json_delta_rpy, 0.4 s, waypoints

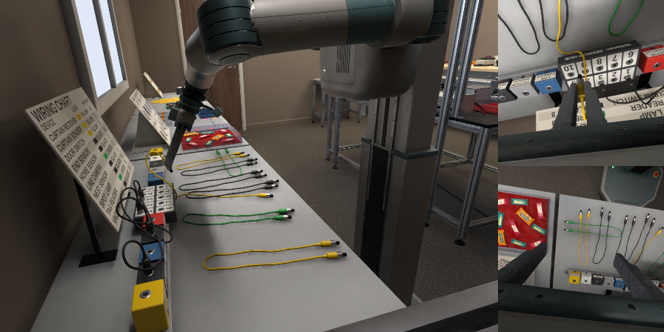R 407 -420 432, 0 0 -100, 0 100 0, 128. L 651 -52 145, 46 1 -89, 6 100 4, 13. Base. Camera 624 841 447, -22 -90 -36, -96 26 -6

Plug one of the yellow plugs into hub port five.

{"right": {"position": {"x": 0.5, "y": -0.1, "z": -0.6}}, "left": {"position": {"x": 74.4, "y": -23.1, "z": -37.7}, "rotation": {"roll": -3.8, "pitch": -19.7, "yaw": 3.3}, "grip": 0.00}, "base": {"forward": 0.1, "left": 0.5, "turn_left": 0.0}}
